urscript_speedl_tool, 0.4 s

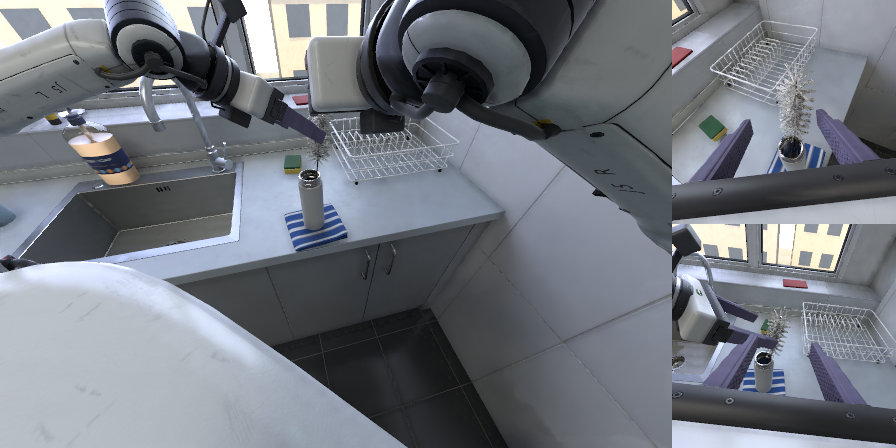R 11 115 355, -21 43 88, 97 3 22, 76. L -73 195 466, 51 63 59, 75 1 -66, 94. Camera 500, 0 72 70, 100 0 0

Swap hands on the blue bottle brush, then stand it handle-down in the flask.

speedl(in_tool([0.000, 0.000, 0.000, 0.00, 0.00, 0.00]), a=5) # right
rq_move(103) # right
speedl(in_tool([0.005, 0.000, -0.126, 0.00, 0.09, 0.01]), a=5) # left
rq_move(67) # left
